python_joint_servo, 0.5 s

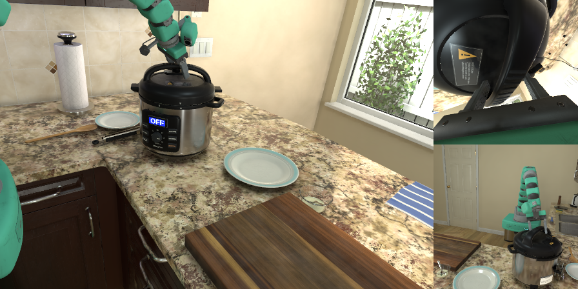R joints -16 10 1 20 12 13 1, 687 225 303, 47 29 -84, -17 96 23, 72. Torso joints 430. Camera 168 -723 576, 54 71 -46, 82 -56 9
arm.servo_j([-0.279, 0.177, 0.011, 0.345, 0.217, 0.226, 0.021])
arm.gripper.move(0.072)
torso.move(0.430)

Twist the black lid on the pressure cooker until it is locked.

arm.servo_j([-0.130, 0.169, -0.227, 0.329, 0.278, 0.246, 0.543])
arm.gripper.move(0.058)
